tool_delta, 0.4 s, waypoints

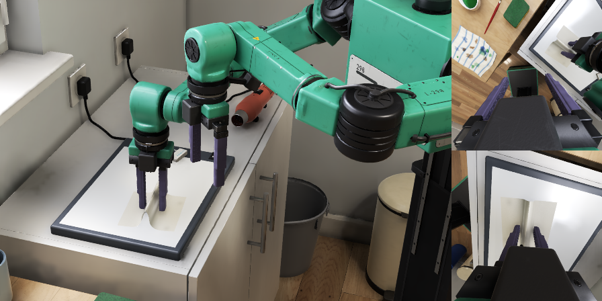R -123 856 1257, 0 100 0, -99 0 15, 29. L -14 692 1134, 0 100 0, -48 0 88, 80. Camera 896, 1 50 87, 100 -3 0

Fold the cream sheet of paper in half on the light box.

R500500485500500500480 L500500500500500500500
